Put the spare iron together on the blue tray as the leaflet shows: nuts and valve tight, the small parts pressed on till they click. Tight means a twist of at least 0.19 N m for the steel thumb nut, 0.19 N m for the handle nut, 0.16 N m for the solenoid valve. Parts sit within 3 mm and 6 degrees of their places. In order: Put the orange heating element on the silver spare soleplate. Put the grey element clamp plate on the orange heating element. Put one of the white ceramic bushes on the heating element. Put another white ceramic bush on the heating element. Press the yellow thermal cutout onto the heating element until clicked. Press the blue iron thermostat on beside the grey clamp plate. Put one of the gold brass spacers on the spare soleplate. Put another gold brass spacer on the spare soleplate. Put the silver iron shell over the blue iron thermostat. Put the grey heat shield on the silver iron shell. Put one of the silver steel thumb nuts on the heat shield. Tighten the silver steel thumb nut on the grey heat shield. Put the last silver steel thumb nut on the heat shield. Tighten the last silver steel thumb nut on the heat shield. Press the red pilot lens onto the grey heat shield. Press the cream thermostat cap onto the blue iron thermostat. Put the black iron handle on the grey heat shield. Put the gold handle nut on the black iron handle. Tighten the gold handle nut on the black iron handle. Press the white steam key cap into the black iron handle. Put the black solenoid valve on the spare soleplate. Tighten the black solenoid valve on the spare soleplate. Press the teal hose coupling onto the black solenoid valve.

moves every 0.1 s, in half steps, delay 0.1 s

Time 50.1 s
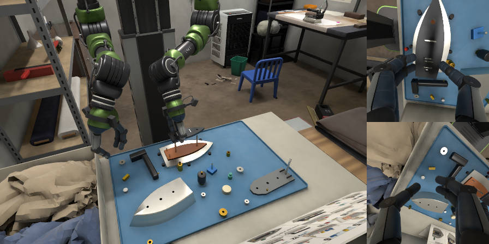C536 R439615370501600500551499586029t500477645i512523647m488523647e414553464 L488629400503600508536506407043t500530645i512469646m488470646e519554487

L500502500
hold
hold
hold
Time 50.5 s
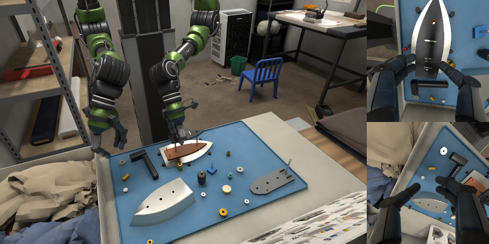C536 R439615370501600500551499586029t500477645i512523647m488523647e414553464 L488630400503600507536506407043t500530645i512469646m488470646e519554487

hold
hold
R502498504
R502496504 L500496504
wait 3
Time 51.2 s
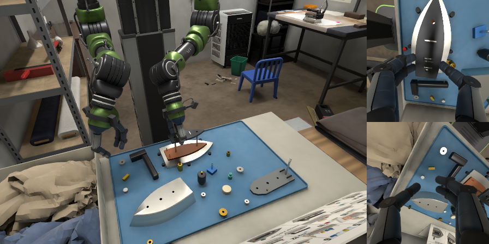C536 R440614370501600500551499586029t500477645i512523647m488523647e414553464 L488630400503600507536506407043t500530645i512469646m488470646e519554487

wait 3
L500504498500500496500
L500508498501500494500
L500508498
hold
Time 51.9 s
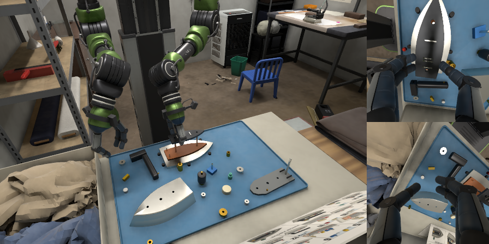C536 R440614370501600500551499586029t500477645i512523647m488523647e414553464 L488631399505600508536505407043t500530645i512469646m488470646e518554486

hold
hold
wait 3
L498500500
L498504500500498498500
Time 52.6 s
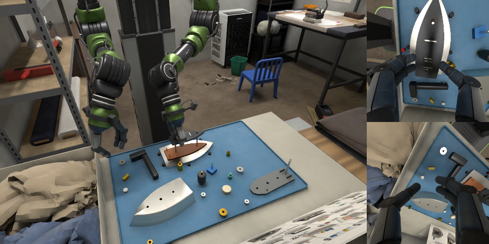C536 R440614370501600500551499586029t500477645i512523647m488523647e414553464 L488632399505600508536505407043t500530645i512469646m488470646e518554486

L500508500
L500508502
hold
L500500502
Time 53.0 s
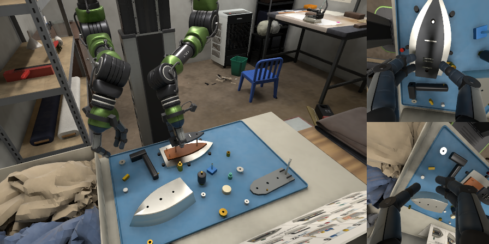C536 R439614370501600500551499586029t500477645i512523647m488523647e414553464 L488633399506600508537505407043t500530645i512469646m488470646e518553485

hold
hold
L502504500
L502508500
L500512500
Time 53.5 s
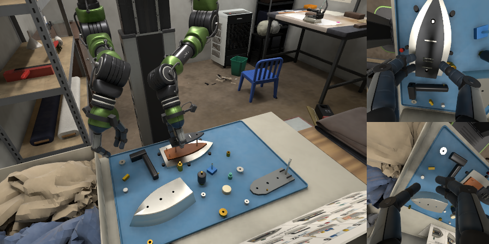C536 R440614370501600500551499586029t500477645i512523647m488523647e414553464 L488634399506600508537505407043t500530645i512469646m488470646e517553484

L500510500
L500506500
L502502500
Lt500477493
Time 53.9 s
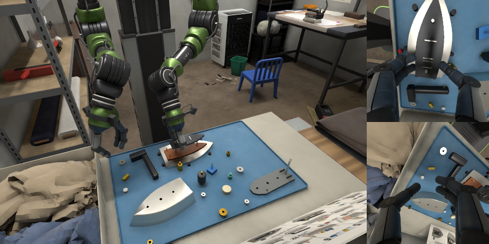C536 R440614370501600500551499586029t500477645i512523647m488523647e414553464 L488636399506600508537505407043t500530645i512469646m488470646e517553484

L500500502
hold
L500500500
hold
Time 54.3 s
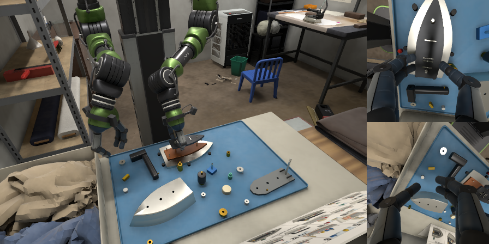C536 R440614370501600500551499586029t500477645i512523647m488523647e414553464 L488636399506600508537505407043t500530645i512469646m488470646e517553484

L502500502
L500500502
L500500500
L500502500
hold
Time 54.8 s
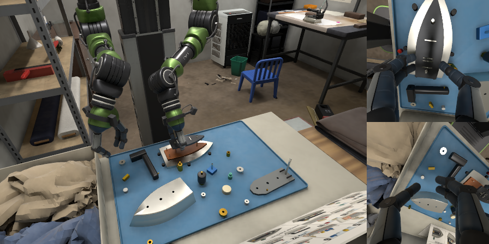C536 R440614370501600500551499586029t500477645i512523647m488523647e414553464 L488636399506600508537505407043t500530645i512469646m488470646e517553484

hold
hold
L502498502
L502496502
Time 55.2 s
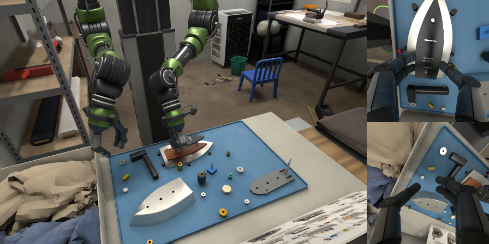C536 R440614370501600500551499586029t500477645i512523647m488523647e414553464 L488636399505600508537505407043t500530645i512469646m488470646e517553484

hold
hold
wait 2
L500500502
hold
